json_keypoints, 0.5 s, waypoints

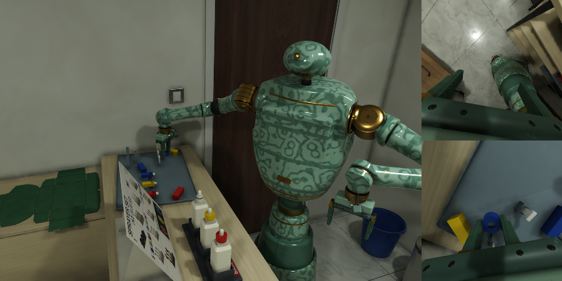R 105 -689 907, 0 0 -100, 99 14 0, 34. L 269 282 991, 0 0 -100, 0 -100 0, 110. Base. Camera 1215 376 1694, -74 -52 -42, -58 82 1
{"right": {"points": [104.9, -689.2, 1026.6, 78.7, -692.9, 906.5, 132.1, -685.6, 906.7]}, "left": {"points": [269.4, 282.1, 1111.4, 269.3, 217.1, 991.4, 269.3, 347.1, 991.4]}, "base": [0.0, 0.0, 0.000]}

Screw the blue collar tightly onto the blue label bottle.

{"right": {"points": [120.7, -668.8, 1080.9, 111.1, -670.3, 960.9, 131.3, -667.5, 961.0]}, "left": {"points": [269.5, 282.1, 1111.4, 269.4, 217.1, 991.4, 269.4, 347.1, 991.4]}, "base": [0.1, 0.1, 0.000]}
